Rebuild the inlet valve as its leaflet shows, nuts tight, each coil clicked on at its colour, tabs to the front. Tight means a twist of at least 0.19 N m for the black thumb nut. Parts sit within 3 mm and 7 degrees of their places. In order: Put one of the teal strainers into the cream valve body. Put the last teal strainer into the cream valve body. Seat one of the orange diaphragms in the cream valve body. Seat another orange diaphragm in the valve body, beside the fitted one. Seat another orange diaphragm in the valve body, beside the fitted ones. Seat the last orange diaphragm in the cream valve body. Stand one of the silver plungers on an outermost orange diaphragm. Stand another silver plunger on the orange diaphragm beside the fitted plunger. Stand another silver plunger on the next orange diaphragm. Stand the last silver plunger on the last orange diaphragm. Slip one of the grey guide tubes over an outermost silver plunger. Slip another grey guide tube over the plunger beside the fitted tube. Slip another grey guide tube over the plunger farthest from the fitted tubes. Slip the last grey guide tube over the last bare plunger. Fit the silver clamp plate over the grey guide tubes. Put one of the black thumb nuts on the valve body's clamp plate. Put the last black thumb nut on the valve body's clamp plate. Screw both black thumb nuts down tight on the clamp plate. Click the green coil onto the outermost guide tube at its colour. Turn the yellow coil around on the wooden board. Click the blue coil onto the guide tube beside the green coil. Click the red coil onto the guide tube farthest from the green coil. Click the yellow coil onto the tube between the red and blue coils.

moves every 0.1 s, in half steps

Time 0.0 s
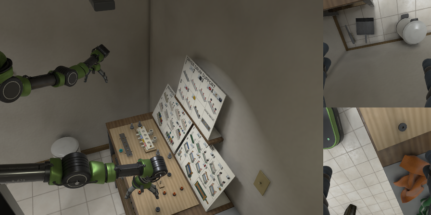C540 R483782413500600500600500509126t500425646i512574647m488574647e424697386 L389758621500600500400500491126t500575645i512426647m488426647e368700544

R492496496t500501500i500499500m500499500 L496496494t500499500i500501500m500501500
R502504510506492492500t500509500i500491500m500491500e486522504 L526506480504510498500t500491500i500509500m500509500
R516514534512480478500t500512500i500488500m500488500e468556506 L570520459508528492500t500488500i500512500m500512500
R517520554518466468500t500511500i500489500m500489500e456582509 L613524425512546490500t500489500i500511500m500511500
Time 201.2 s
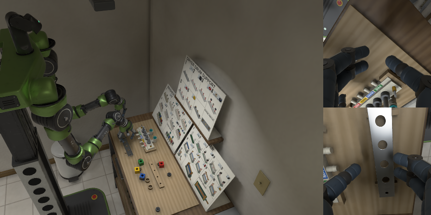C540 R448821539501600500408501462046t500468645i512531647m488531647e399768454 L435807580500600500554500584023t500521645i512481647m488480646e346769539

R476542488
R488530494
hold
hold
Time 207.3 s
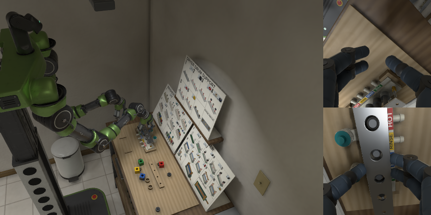C540 R481815553498600499407498464031t500477644i512524647m488525646e418757476 L435807580500600500554500584023t500521645i512481647m488480646e345769539

R498524496
R498522498
R498516498
R498508498
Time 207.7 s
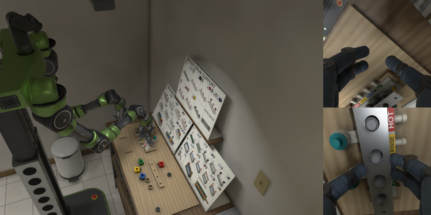C540 R481819553498600499407497464031t500477644i512524647m488525646e418757476 L435807580500600500554500584023t500521645i512481647m488480646e345769539

hold
hold
hold
R498504498
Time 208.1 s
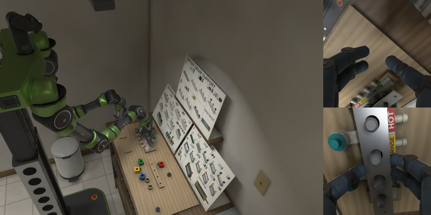C540 R481820553498600499407498464031t500477644i512524647m488525646e417757476 L435807580500600500554500584023t500521645i512481647m488480646e345769539

R498512498
R498518498t500511497m500490497
R498516498
R498510498
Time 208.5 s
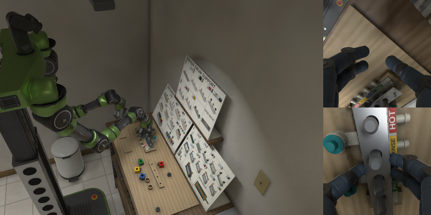C540 R481823553498600499407497464031t500476645i512524647m488525646e418757476 L435807580500600500554500584023t500521645i512481647m488480646e345769539

R498504498t500509497i500489497m500493498
Rt500503499i500497499m500498500
Rt500499500i500501500m500501500
Rt500498500i500503500m500503500
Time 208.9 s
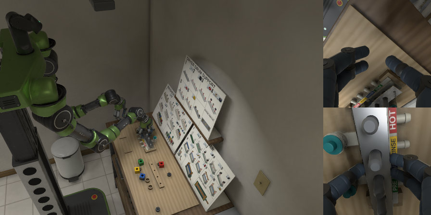C540 R481823553498600499407498464033t500475645i512525647m488526646e418757476 L435807580500600500554500584023t500521645i512481647m488480646e345769539

Rt500497500i500503500m500504500
Rt500495500i500505500m500505500
Rt500495500m500503500
Rm500502501
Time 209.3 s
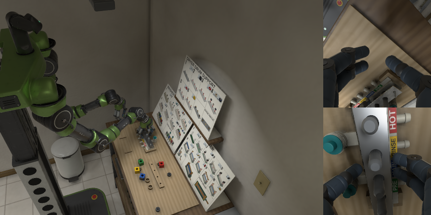C540 R481823553498600499407498464044t500470645i512530647m488530646e418757476 L435807580500600500554500584023t500521645i512481647m488480646e345769539

hold
R500488498i500501500
R500472500
R498446500
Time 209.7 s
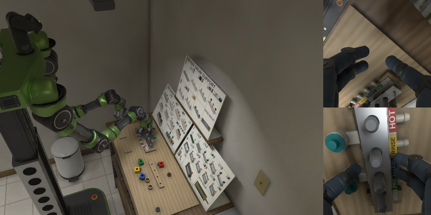C540 R481820553498600499407498464046t500469645i512531647m488531647e418757476 L435807580500600500554500584023t500521645i512481647m488480646e345769539

R498424498
R500420494
R506430484500502500500t500503501i500496500m500495500
R518456460500506500500t500504501i500495500
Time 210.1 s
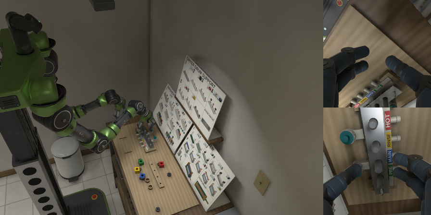C540 R481808552498600499406498465042t500470645i512529647m488529647e417758475 L435807580500600500554500584023t500521645i512481647m488480646e345769539

R533478434498510500500t500504500i500495500m500495500
R545500409498514502500t500503499m500497499
R553514395500516502500t500508498i500494499m500494499
R555520389500518500500t500502500i500498500m500498500
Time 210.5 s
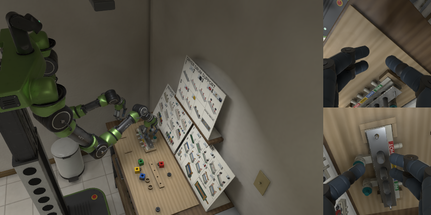C540 R490808537497600499404497473031t500476645i512524646m488523646e418760469 L435807580500600500554500584023t500521645i512481647m488480646e345769539

R557522389500518500500t500499501i500501500m500501501
R557522387500518500500i500502500
R559524387500518500500
R557526387500516500500m500501500
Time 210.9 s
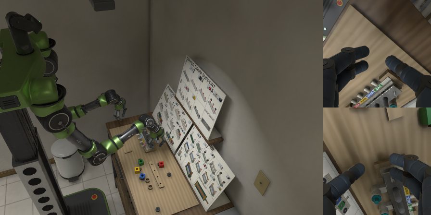C540 R500812517497600500401497484034t500474646i512525646m488525647e418763460 L435807580500600500554500584023t500521645i512481647m488480646e345769539

R557524387498516500500
R555524387498516500500
R555524389498518498500
R555524389500518498500
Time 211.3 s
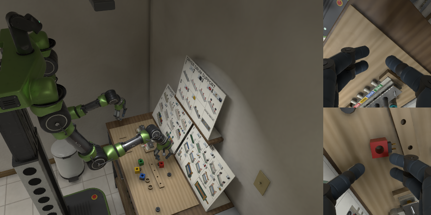C540 R511817497496600500400496494035t500474646i512525646m488525647e420764454 L435807580500600500554500584023t500521645i512481647m488480646e345769539

R555524391500518498500
R549526401500516500500
R541530418500512500500
R527530448
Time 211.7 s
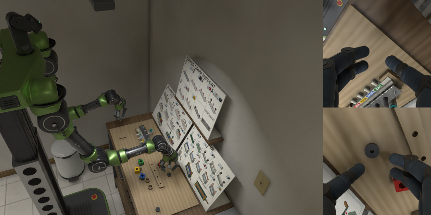C540 R520822481496600501400496503035t500474646i512525646m488525647e423763450 L435807580500600500554500584023t500521645i512481647m488480646e345769539

R514528474
R504516492498502498500
hold
R498500500
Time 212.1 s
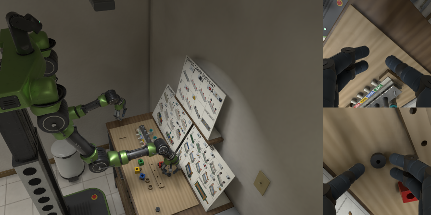C540 R521825479497600500400497504035t500474646i512525646m488525647e424763450 L435807580500600500554500584023t500521645i512481647m488480646e345769539

hold
hold
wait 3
R498498502
hold
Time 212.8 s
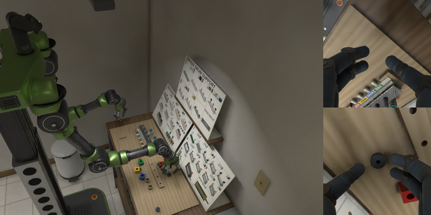C540 R521825479497600500400497504035t500474646i512525646m488525647e424763450 L435807580500600500554500584023t500521645i512481647m488480646e345769539

hold
hold
R498502498 L496492504
R498508498502500500500t500505500i500496501m500495500 L490486510
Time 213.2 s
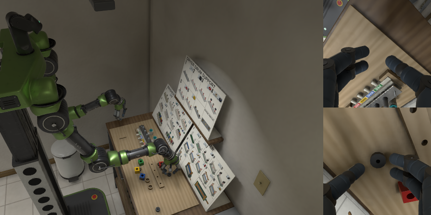C540 R521825479497600500400497504034t500474646i512525646m488525647e424763450 L435806581500600500554500584023t500521645i512481647m488480646e345769539

R498518498m500494500 L478478528
R496526498t500506500i500495500m500494500 L463474544
R498524498t500506500i500494500m500494500 L451476559
R498518498t500506500i500494500m500494500 L447482567
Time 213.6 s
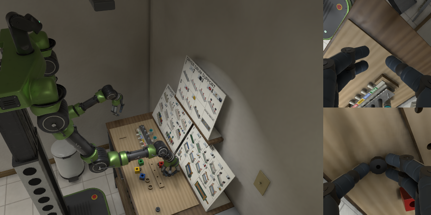C540 R521830479497600501400497504021t500481646i512519647m488518647e424763450 L429802589500600500554500584023t500521645i512481647m488480646e344769538

R498510500t500506500i500494500m500494500 L451492561
R498504500t500501499i500498499m500498499 L461500548
Rt500505498i500496498m500495498 L478510528
Rt500509496i500493497m500493497 L490516512
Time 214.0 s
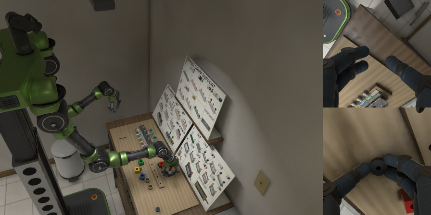C540 R521830479497600501400497504018t500482646i512517647m488517647e425763450 L423803597500600499554500584023t500521645i512481647m488480646e344769536

Rt500512495i500491497m500491497 L496514504
R498498500t500511496
R498488500
R494472504m500491497 L498500498
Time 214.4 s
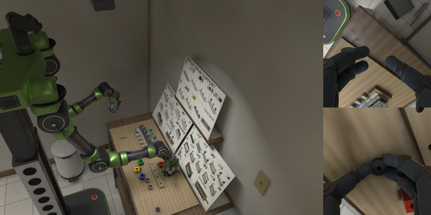C540 R521829479497600501400497504017t500483645i512517646m488517647e424763450 L423804597500600500554500584023t500521645i512481647m488480646e343769536

R488448520
R478432540
R463428570
R451436591
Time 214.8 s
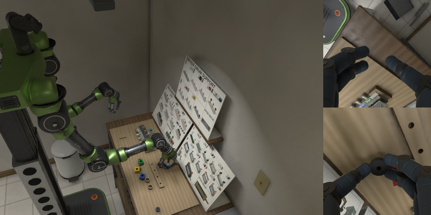C540 R518820485497600501400497504017t500483645i512517646m488517647e422763451 L423804597500600500554500584023t500521645i512481647m488480646e343769536

R443448605500498502500
R441460611
R439468613500498502500
R439476615500498500500
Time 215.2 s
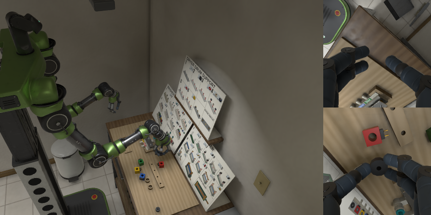C540 R506812507496600500400496503017t500483645i512517646m488517647e420763457 L423804597500600500554500584023t500521645i512481647m488480646e343769536

R441478617
R441480619
R439480619
R439480619500498500500
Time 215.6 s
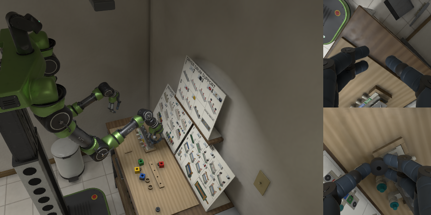C540 R496808528497600500400497503017t500483645i512517646m488517647e420761466 L423804597500600500554500584023t500521645i512481647m488480646e343769536

R439484617
R441484615
R441484615
R441482617502498500500
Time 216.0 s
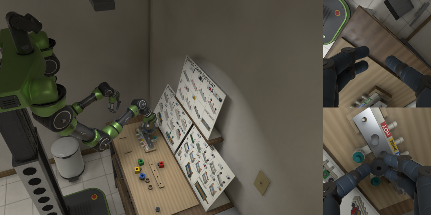C540 R485806549497600500400497502017t500483645i512517646m488517647e420756477 L423804597500600500554500584023t500521645i512481647m488480646e343769536

R441482617
R443486615
R447496603500498500500
R453508587
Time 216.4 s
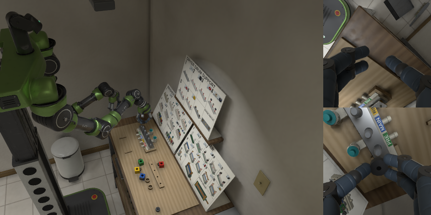C540 R475804569497600499400497501017t500483645i512517646m488517647e420748491 L423804597500600500554500584023t500521645i512481647m488480646e343769536

R467530556
R484548528
R494550508
R498542500
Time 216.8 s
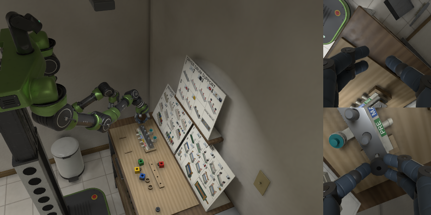C540 R472812575497600499400497500017t500483645i512517646m488517647e420742498 L423804597500600500554500584023t500521645i512481647m488480646e343769536

R498522498
R498510496
hold
hold
hold
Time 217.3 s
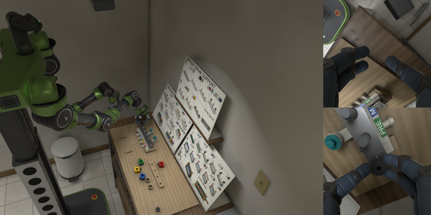C540 R472814575497600500400497500017t500483645i512517646m488517647e420742498 L423804597500600500554500584023t500521645i512481647m488480646e343769536

hold
hold
R500498496 L500498496
hold
hold
L500498496
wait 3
R500498496
R500500496502500500500
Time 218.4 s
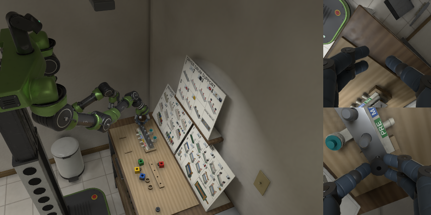C540 R472814575497600500400497500017t500483645i512517646m488517647e420742498 L423804597500600500554500584023t500521645i512481647m488480646e343769536

R500504496
R500508496
R500510498
R500508498t500509497m500490496
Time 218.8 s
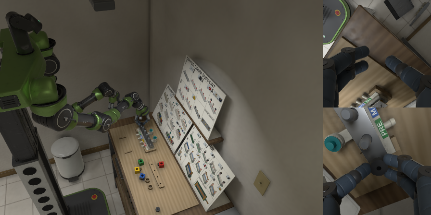C540 R472816575497600500400497500017t500483645i512517646m488517647e420742498 L423804597500600500554500584023t500521645i512481647m488480646e343769536

R498506498 L498498498
hold
hold
hold
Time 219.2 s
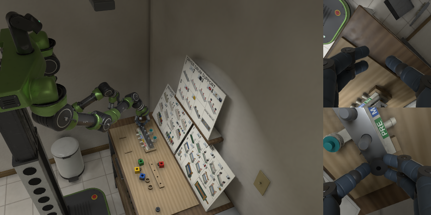C540 R472817575497600500400497500017t500483645i512517646m488516646e420742498 L423804597500600500554500584023t500521645i512481647m488480646e343769536

R500502496
R500508496
R500512498
R498512498
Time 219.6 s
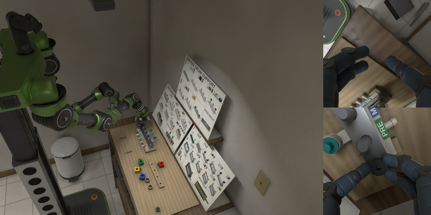C540 R472819575497600500400497500017t500483645i512517646m488516646e421741499 L423804597500600500554500584023t500521645i512481647m488480646e343769536

hold
Rt500507498i500494498m500493498
Rt500503499i500498499m500498499
Rt500499500i500501500m500501500
Rt500498500i500502500m500502500
Rt500497500i500503500m500503500
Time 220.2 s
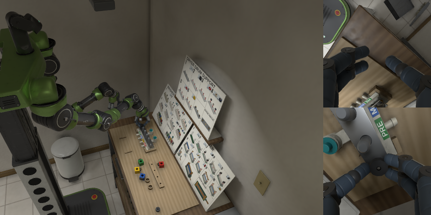C540 R472819575497600500400497500020t500481645i512518647m488518647e421741499 L423804597500600500554500584023t500521645i512481647m488480646e343769536

Rt500496500i500504500m500504500
Rt500493500i500506500m500506500
hold
hold
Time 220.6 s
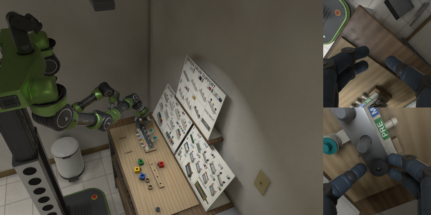C540 R472819575497600500400497500032t500475645i512524647m488523647e421741499 L423804597500600500554500584023t500521645i512481647m488480646e343769536

hold
Rm500501500
R500486496
R500470496
R502450494
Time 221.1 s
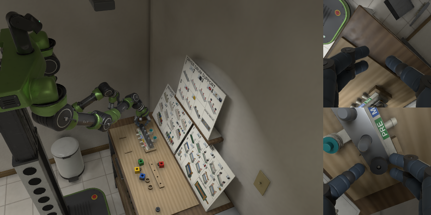C540 R473817575497600500400497500034t500474645i512525647m488525647e421742498 L423804597500600500554500584023t500521645i512481647m488480646e343769536

R502438486
R508440460500504500500
R513452428500508502500
R519472396500510502500
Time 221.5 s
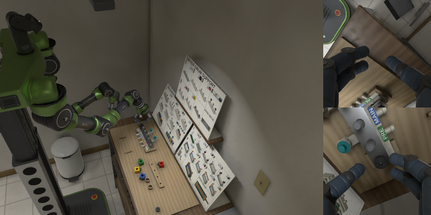C540 R474808569497600501400497502034t500474645i512525647m488525647e419747492 L423804597500600500554500584023t500521645i512481647m488480646e343769536

R523488376500512500500
R524502368500512500500
R524508368498512500500
R522512370498512500500
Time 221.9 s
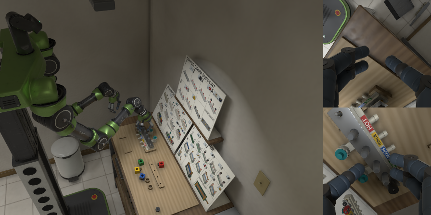C540 R478807548497600501401497509034t500474645i512525647m488525647e416758476 L423804597500600500554500584023t500521645i512481647m488480646e343769536

R522514370498514500500
R522512370500514500500
R522510370500512500500
R522510370498512500500
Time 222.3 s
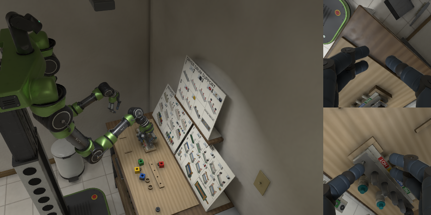C540 R482809528497600502401497517034t500474645i512525647m488525647e412764462 L423804597500600500554500584023t500521645i512481647m488480646e343769536

R524512370498512500500
R523514372498514500500
R523514374498512500500
R523516374498512500500
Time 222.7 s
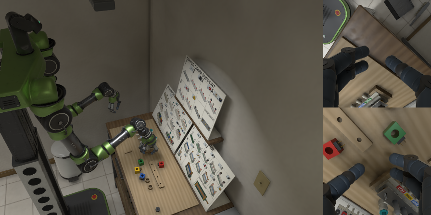C540 R487811505497600501403496524034t500474645i512525647m488525647e407767451 L423804597500600500554500584023t500521645i512481647m488480646e343769536

R523516374500512500500
R523514372500514500500
R521512372498514498500
R524510370498514498500
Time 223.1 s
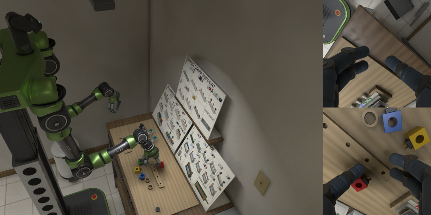C540 R492814480496600502406496533034t500474645i512525647m488525647e402768444 L423804597500600500554500584023t500521645i512481647m488480646e343769536

R522512370498512498500
R524512370498512500500
R522512370498512500500
R524512370500512500500
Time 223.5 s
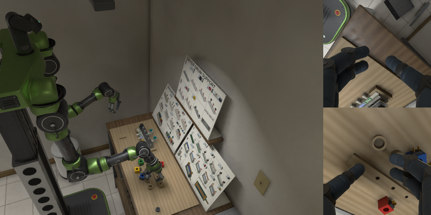C540 R496816457497600502408496540034t500474645i512525647m488525647e399769440 L423804597500600500554500584023t500521645i512481647m488480646e343769536

R524512370500512500500
R524514370498514498500
R523516372498514498500
R519522386498512498500
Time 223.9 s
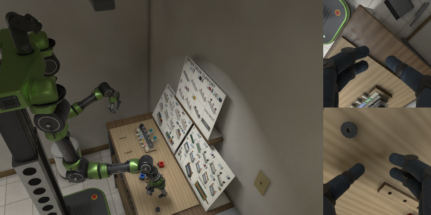C540 R501819434497600502412496547034t500474645i512525647m488525647e401769438 L423804597500600500554500584023t500521645i512481647m488480646e343769536

R517528404498510500500
R511532438
R506530466
R500520488
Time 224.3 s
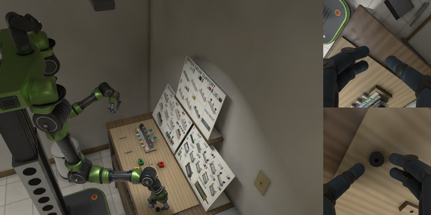C540 R504824421496600502414496551034t500474645i512525647m488525647e404768437 L423804596500600500554500584023t500521645i512481647m488480646e343769536

hold
hold
hold
hold
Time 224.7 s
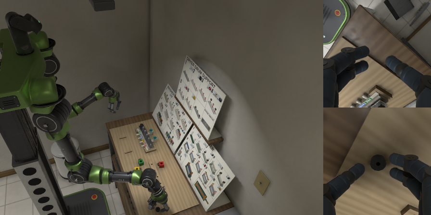C540 R504826421497600502414496551034t500474645i512525647m488525647e404768437 L423804596500600500554500584023t500521645i512481647m488480646e343769536

hold
hold
R498500502
hold
R498500502
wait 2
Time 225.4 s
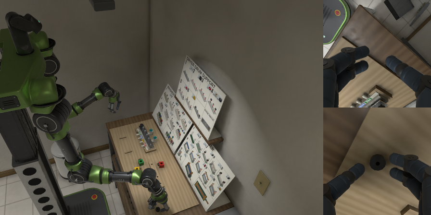C540 R504826421497600502414496551034t500474645i512525647m488525647e404768437 L423804596500600500554500584023t500521645i512481647m488480646e343769536

R500502502 L508500494500504500500
R500508502t500504500i500496500m500496500 L522500486500508500500t500505500i500495500m500495500
R500516502t500505500i500495500m500495500 L546500473500514500500t500513500i500487500m500487500
R500520500500500498500i500495500m500495500 L568500459500522500500t500520500i500479500m500479500
